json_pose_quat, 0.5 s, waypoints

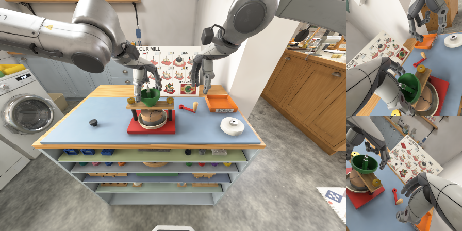R 534 -89 199, 0 0 -100, 94 35 0, 48, tips 13 19 134, 26 82 136, 7 83 135, -11 43 72. L 534 99 171, 0 1 -100, -86 50 1, 93, tips 10 3 134, 26 -106 136, 7 -107 135, -11 -44 71. Camera 140 1 384, 77 1 -63, 2 -100 0
{"right": {"position": [0.534, -0.089, 0.199], "rotation": [0.000, -0.572, -0.821, 0.001], "gripper": 0.048, "thumb": [0.013, 0.019, 0.134], "index": [0.026, 0.082, 0.136], "middle": [0.007, 0.083, 0.135], "ring": [-0.011, 0.043, 0.072]}, "left": {"position": [0.534, 0.099, 0.171], "rotation": [0.000, 0.499, -0.867, -0.003], "gripper": 0.093, "thumb": [0.010, 0.003, 0.134], "index": [0.026, -0.106, 0.136], "middle": [0.007, -0.107, 0.135], "ring": [-0.011, -0.044, 0.071]}}

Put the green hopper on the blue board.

{"left": {"position": [0.535, 0.099, 0.171], "gripper": 0.076, "thumb": [0.011, -0.006, 0.134], "index": [0.025, -0.097, 0.135], "middle": [0.007, -0.097, 0.135]}}
